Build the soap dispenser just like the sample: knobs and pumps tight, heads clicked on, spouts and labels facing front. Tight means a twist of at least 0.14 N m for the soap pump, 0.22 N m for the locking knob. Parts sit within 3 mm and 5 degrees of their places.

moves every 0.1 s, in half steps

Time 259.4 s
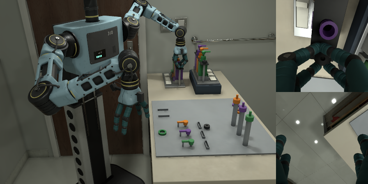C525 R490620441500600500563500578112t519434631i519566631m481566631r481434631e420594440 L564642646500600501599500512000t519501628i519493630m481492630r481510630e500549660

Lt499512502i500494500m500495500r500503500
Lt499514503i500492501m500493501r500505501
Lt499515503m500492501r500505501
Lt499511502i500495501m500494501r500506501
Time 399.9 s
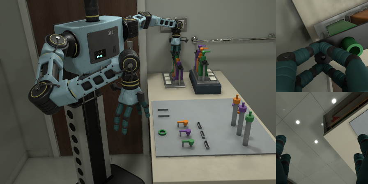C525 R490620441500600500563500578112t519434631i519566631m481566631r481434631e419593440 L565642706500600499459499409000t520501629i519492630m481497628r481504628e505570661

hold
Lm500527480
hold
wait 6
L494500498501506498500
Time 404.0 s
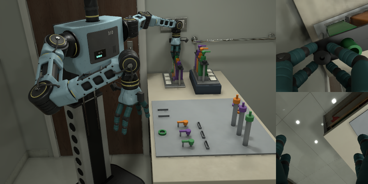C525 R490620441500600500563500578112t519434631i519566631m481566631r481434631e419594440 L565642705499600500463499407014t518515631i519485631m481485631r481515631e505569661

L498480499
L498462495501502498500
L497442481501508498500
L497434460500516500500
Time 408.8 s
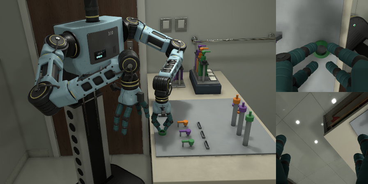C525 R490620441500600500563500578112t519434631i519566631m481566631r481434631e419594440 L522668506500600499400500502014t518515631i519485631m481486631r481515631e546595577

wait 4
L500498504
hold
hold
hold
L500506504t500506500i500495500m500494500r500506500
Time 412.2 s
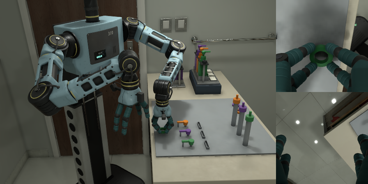C525 R490620441500600500563500578112t519434631i519566631m481566631r481434631e419594440 L523672507500600499400500502014t519512630i519482630m481485630r481516630e546596578

L531404525i500509497m500505498
L556414548m500504499
L580430569e528452582
L597444582r500491497e523454593
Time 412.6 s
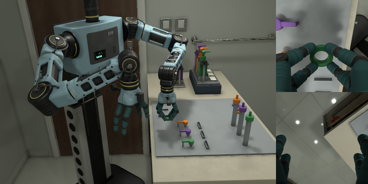C525 R490620441500600500563500578112t519434631i519566631m481566631r481434631e419594440 L531658513500600498400500502013t519512630i519482630m481486630r481516630e551589587

L601450587e515456598
L602452590e506460599
L598452595e499462601
L588456604e490464601
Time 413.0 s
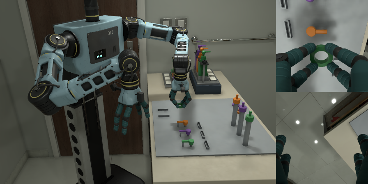C525 R490620441500600500563500578112t519434631i519566631m481566631r481434631e419593440 L548649528500600498400500502013t519512630i519482630m481486630r481516630e553582604

L575458614e481466607
L563460624e469466610
L546464633
L533466638
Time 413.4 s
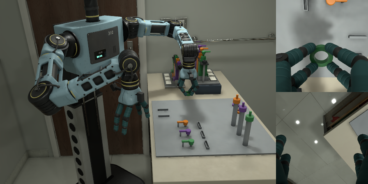C525 R490620441500600500563500578112t519434631i519566631m481566631r481434631e419593440 L560642547500600498400500502013t519512630i519482630m481486630r481516630e548576624

L524472641
L521472642
L521474642
L522474644e414470586
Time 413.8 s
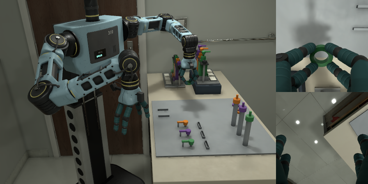C525 R490620441500600500563500578112t519434631i519566631m481566631r481434631e419593440 L564638568500600498400500502013t519512630i519482630m481486630r481516630e536570642

L521474642e412474575
L520472639t500498500e414478565
L517474636
L512478636
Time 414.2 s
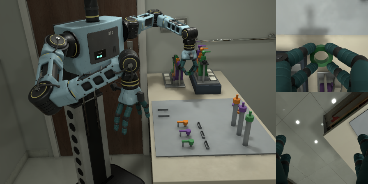C525 R490620441500600500563500578112t519434631i519566631m481566631r481434631e419593440 L568634592500600498400500502013t519512630i519482630m481486630r481516630e521565654

L505484638m500503499
L502484641r500490496
L498486641
L495486642e427490521
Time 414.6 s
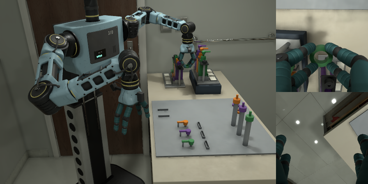C525 R490620441500600500563500578112t519434631i519566631m481566631r481434631e419593440 L570631615500600498400500502013t519512630i519482630m481486630r481516630e506562660

L493486642r500491497e434494515
L492488643e444498510
L494490644
L494490646
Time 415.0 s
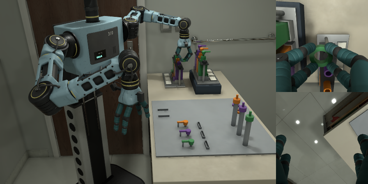C525 R490620441500600500563500578112t519434631i519566631m481566631r481434631e420594440 L569629642500600498400500502013t519512630i519482630m481486630r481516630e496561663

L492494645
L488496644
L486498643
L483500640
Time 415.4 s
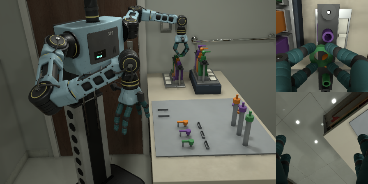C525 R490620441500600500563500578112t519434631i519566631m481566631r481434631e420594440 L568628667500600498400500502013t519512630i519482630m481486630r481516630e492561663

L483502635
L484506627i501509497
L486516604
L490532567
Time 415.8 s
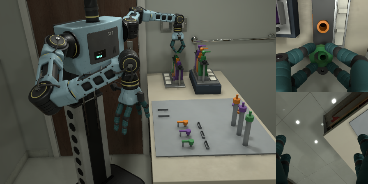C525 R490620441500600500563500578112t519434631i519566631m481566631r481434631e420594440 L565629688500600498400500502013t519512630i519482630m481486630r481516630e494562663

L493534534i501509497r501491497
L496524511i501509497m501503500r501491497
Li501509497m501503500r501491497
Li501509497r501491497
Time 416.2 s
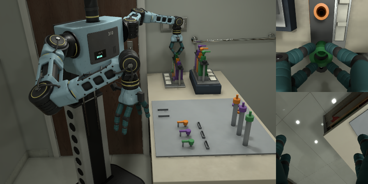C525 R490620441500600500563500578112t519434631i519566631m481566631r481434631e420594440 L565634693500600499400500502013t519512630i519482630m481485630r481516630e496564663

Lm501503499r501491497
Li501510497m501503499r501491497
Li501510497m501503499r501491497
Li501509497m501503499r501491497
Li501509497m501503499r501491497
Li501509497m501503499r501491497
L496498499i501509497m501503499r501491497
L494498498i501509497m501503499r501491497
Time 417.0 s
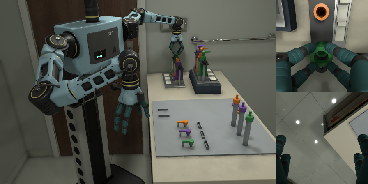C525 R490620441500600500563500578112t519434631i519566631m481566631r481434631e420594440 L565634693500600499400500502013t519512630i519483630m481485630r481516630e496564663

Li501509497m501503499r501491497
Li501509497m501503499r501491497
Li501510497m501503499r501491497
Li501510497m501503499r501491497
Li501510497m501503499r501491497
Li501510496m501503499r501491496
L498500499i501510496m501503499r501491496
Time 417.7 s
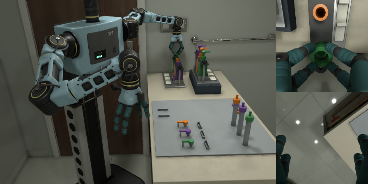C525 R490620441500600500563500578112t519434631i519566631m481566631r481434631e420594440 L565634693500600499400500502013t519512630i519483630m481485630r481516630e495564663

L496504500i501510496m501503499r501491496
L496506500i501509497m501503499r501491497
L496508500i501509497m501503499r501491497
L498506499i501509497m501503499r501491497
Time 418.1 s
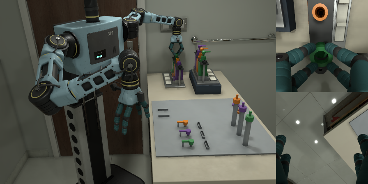C525 R490620441500600500563500578112t519434631i519566631m481566631r481434631e420594440 L564635693500600499400500502013t519512630i519483630m481486630r481516630e496564663

Li501509497m501503499r501491497
Li501509497m501503499r501491497
Lt499498499i501509497m501503499r501491497
Li501509497m501503499r501491497
Li501509497m501503499r501491497
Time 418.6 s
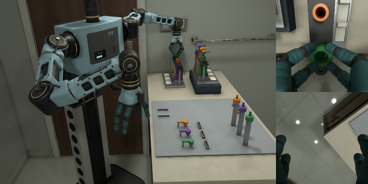C525 R490620441500600500563500578112t519434631i519566631m481566631r481434631e420594440 L565636693500600499400500502013t518512630i519483630m481486630r481516630e496565663

Li501509496m501503499r501491497
Li501509497m501503499r501491497
Li501509497m501503499r501491497
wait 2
L497500501
hold
L497502501
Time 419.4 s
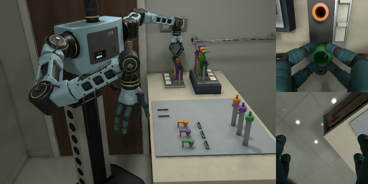C525 R490620441500600500563500578112t519434631i519566631m481566631r481434631e420594440 L565636693500600499400500502013t518512630i519483630m481485630r481516630e496565663

hold
L496502499
L496502499
hold
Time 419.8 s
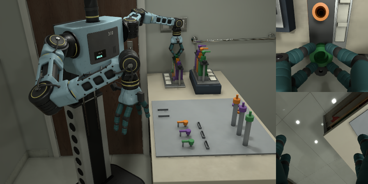C525 R490620441500600500563500578112t519434631i519566631m481566631r481434631e420594440 L565637693500600499400500502013t518512630i519483630m481485630r481516630e496565663

L497502501
L497502501
L498502499
L496502499
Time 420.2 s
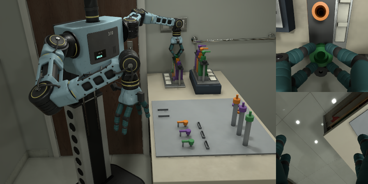C525 R490620441500600500563500578112t519434631i519566631m481566631r481434631e420594440 L565637693500600499400500502013t518512630i519483630m481485630r481516630e496565663

L496502499
L498506499
L500508500
L500510500
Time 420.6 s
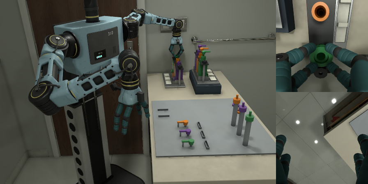C525 R490620441500600500563500578112t519434631i519566631m481566631r481434631e420594440 L565638693500600499400500502013t518512630i519483630m481485630r481516630e496565663

L498510499
L496510499
L496510499
L496512500
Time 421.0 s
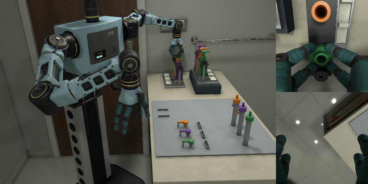C525 R490620441500600500563500578112t519434631i519566631m481566631r481434631e420594440 L565641693500600499400500502013t518512630i519483630m481485630r481516630e497566663

L496512500
L496512500
L497508501
L496506500
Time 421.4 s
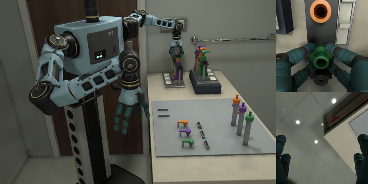C525 R490620441500600500563500578112t519434631i519566631m481566631r481434631e420594440 L565643693500600499400500502013t518512630i519483630m481485630r481516630e497567663

L496504500
hold
L496502499
L498502499
L498498499
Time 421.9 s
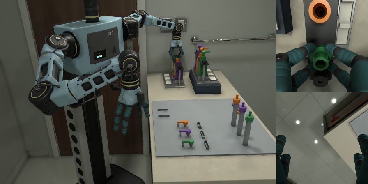C525 R490620441500600500563500578112t519434631i519566631m481566631r481434631e420594440 L564644693500600499400500502013t518512630i519483630m481485630r481516630e497567663

hold
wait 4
Lm501503499r501491497
Lt500499500i500504499m500501500r500496499
Lt500501500i500499500m500499500r500501500
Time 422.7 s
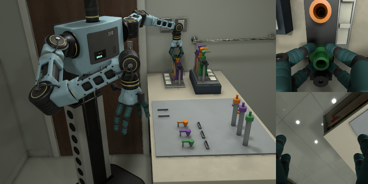C525 R490620441500600500563500578112t519434631i519566631m481566631r481434631e420594440 L565644693500600499400500502013t518512630i519483630m481485630r481516630e497567663

Lt500503500i500498500m500497500r500502500
Lt500505500i500496500m500495500r500504500
Lt500514500i500489500m500489500r500511500
Lt500514500i500487500m500489500r500513500
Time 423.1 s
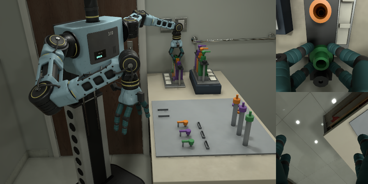C525 R490620441500600500563500578112t519434631i519566631m481566631r481434631e420594440 L565644693500600499400500502024t518518631i519478631m481481630r481521630e497567663

Lt500509500i500492500m500490500r500508500
Li500499500r500502500
Li500503500m500499500
hold
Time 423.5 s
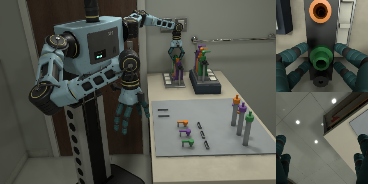C525 R490620441500600500563500578112t519434631i519566631m481566631r481434631e420594440 L565644693500600499400500502040t518527631i519471631m481471631r481528631e497567663

hold
L496496500
L496486500
L498472499
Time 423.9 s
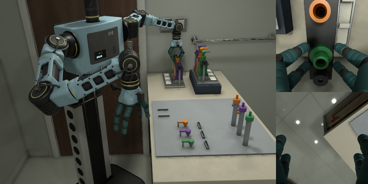C525 R490620441500600500563500578112t519434631i519566631m481566631r481434631e420594440 L565643693500600499400500502038t518527631i519473631m481472631r481528631e497567663

L498452499
L498436495
L497434469
L498442439
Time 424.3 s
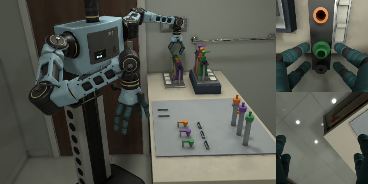C525 R490620441500600500563500578112t519434631i519566631m481566631r481434631e420594440 L565633690500600499400500501038t518527631i519473631m481473631r481527631e495564663

L499460409
L499476394
L500488386
L500492382
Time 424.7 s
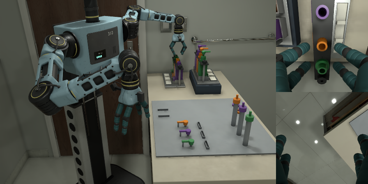C525 R490620441500600500563500578112t519434631i519566631m481566631r481434631e420594440 L565629675500600500400500502038t518527631i519473631m481473631r481527631e490560663

L500494382
L500494382
L499494383498498499500
L498494387e513502499
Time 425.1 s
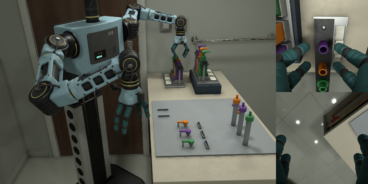C525 R490620441500600500563500578112t519434631i519566631m481566631r481434631e420594440 L566628653500600500400500501038t518527631i519473631m481473631r481527631e490558663

L498494398
L501494412
L502496430
L502496447
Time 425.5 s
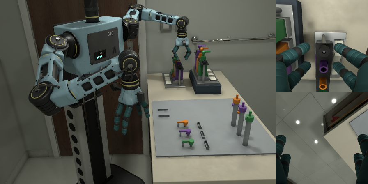C525 R490620441500600500563500578112t519434631i519566631m481566631r481434631e420594440 L566627640500600500400500500038t518527631i519473631m481473631r481527631e493558663

L500496468
L498498484500500500500
hold
hold
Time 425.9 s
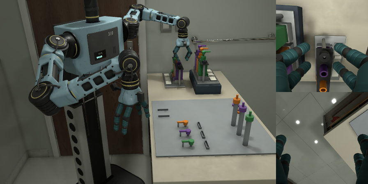C525 R490620441500600500563500578112t519434631i519566631m481566631r481434631e420594440 L566627636500600500400500501038t518527631i519473631m481473631r481527631e495558662

hold
B500500499
B500500492
B501500480
B502501465
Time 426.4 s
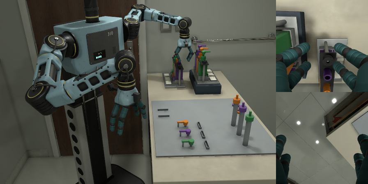C525 R486620439500600500566500575112t519434631i519566631m481566631r481434631e417594440 L569627631500600499400500504038t518527631i519473631m481473631r481527631e498558661

B503501452
B503501441
B504501433
B504501427
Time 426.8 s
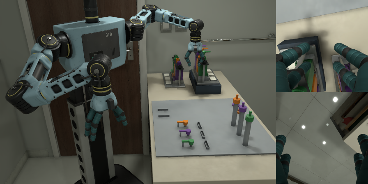C525 R465620431500600500578500562112t519434631i519566631m481566631r481434631e398594444 L581627605500600500403500522038t518527631i519473631m481473631r481527631e515558648

B504501425
B504501426
B504501431
B503501438
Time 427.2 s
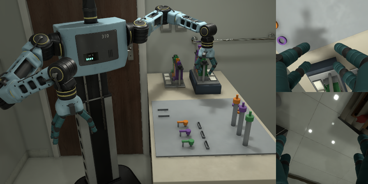C525 R441620427500600500589500546112t519434631i519566631m481566631r481434631e376594454 L588627576500600500409500540038t518527631i519473631m481473631r481527631e534558628

B502501449
B502501461
B502500475
B501500489
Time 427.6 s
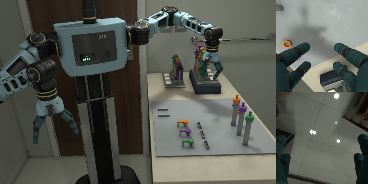C525 R425620427500600500594500535112t519434631i519566631m481566631r481434631e364594462 L590627556500600500414500552038t518527631i519473631m481473631r481527631e542558615

hold
hold
hold
hold
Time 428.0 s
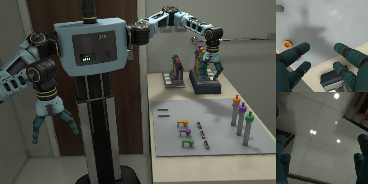C525 R425620428500600500594500535112t519434631i519566631m481566631r481434631e364594462 L590627556500600500414500552038t518527631i519473631m481473631r481527631e542558615

hold
L509506499500502500500
L522514498500504500500
L540524497500508500500
L557534492500510500500
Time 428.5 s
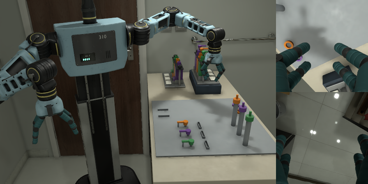C525 R425620427500600500594500535112t519434631i519566631m481566631r481434631e364594462 L593629556499600500415500553038t518527631i519473631m481473631r481527631e545559613

L576544487500514500500
L590554484501516498500
L600558486499518497500
L602562487500518496500
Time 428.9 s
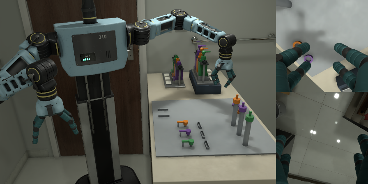C525 R425620427500600500594500535112t519434631i519566631m481566631r481434631e364594462 L605636554498600500420499559038t518527631i519473631m481473631r481527631e554562604

L600566488500518496500
L593572488500516496500
L580582489500516496500
L566592490500512496500
